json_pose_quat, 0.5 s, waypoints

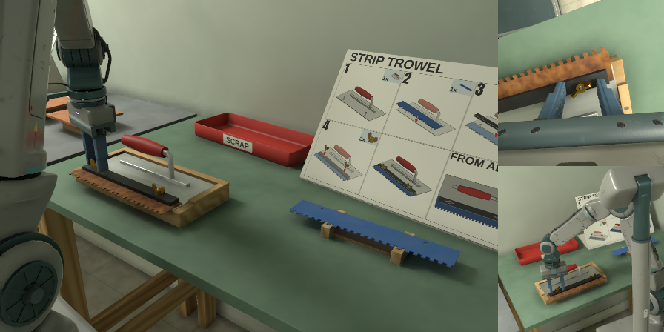R 359 311 59, 0 0 -100, 13 99 0, 42. Base. Camera -32 -436 396, 69 60 -40, 66 -75 1
{"arm": {"position": [0.359, 0.311, 0.059], "rotation": [0.001, -0.063, -0.998, 0.000], "gripper": 0.042}, "base": [0.000, 0.000, 0.000]}

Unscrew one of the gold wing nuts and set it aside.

{"arm": {"rotation": [0.001, 0.095, -0.995, 0.000], "gripper": 0.007}}
